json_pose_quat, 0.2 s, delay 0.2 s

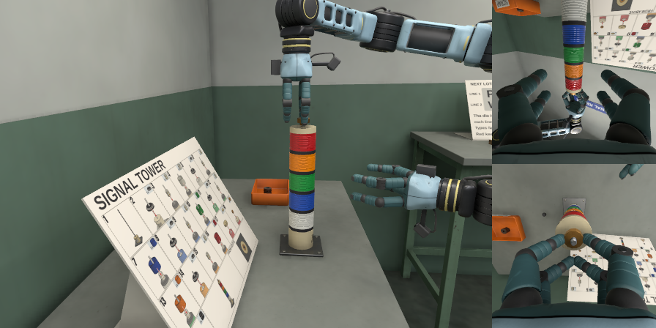R 543 -119 312, 0 0 -100, -4 100 0, 21, tips 18 -19 130, 19 18 131, -19 5 126, -19 -6 126. L 398 -51 188, 88 -48 0, 48 88 0, 76, tips 19 46 131, 19 -46 131, -19 -46 131, -19 46 131. Base. Camera 551 650 407, 13 -96 -25, -99 -13 -2
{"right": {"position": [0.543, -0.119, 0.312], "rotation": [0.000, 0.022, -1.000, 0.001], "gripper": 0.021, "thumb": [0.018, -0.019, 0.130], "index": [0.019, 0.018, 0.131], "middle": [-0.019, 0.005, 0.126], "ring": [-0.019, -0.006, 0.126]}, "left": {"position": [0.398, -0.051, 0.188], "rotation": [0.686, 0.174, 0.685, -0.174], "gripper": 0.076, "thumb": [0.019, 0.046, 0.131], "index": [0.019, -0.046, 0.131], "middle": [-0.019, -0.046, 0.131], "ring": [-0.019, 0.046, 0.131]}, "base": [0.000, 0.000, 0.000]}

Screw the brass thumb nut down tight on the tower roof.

{"right": {"position": [0.533, -0.137, 0.312], "rotation": [0.001, -0.509, -0.861, 0.000], "gripper": 0.006, "thumb": [0.019, -0.006, 0.126], "index": [0.019, -0.004, 0.121], "middle": [-0.019, -0.002, 0.123], "ring": [-0.019, 0.002, 0.123]}, "left": {"position": [0.398, -0.051, 0.189], "rotation": [0.686, 0.173, 0.684, -0.174], "thumb": [0.019, 0.047, 0.131]}}
